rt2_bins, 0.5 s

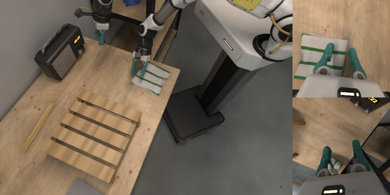R 601 -203 195, 26 -1 -97, -4 -100 0, 54. L 479 -62 63, 41 41 -81, 59 -80 -10, 37. Camera 658 425 771, -20 -42 -88, -92 38 3

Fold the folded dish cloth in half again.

0 128 128 128 128 128 128 64 131 123 127 136 127 127 125
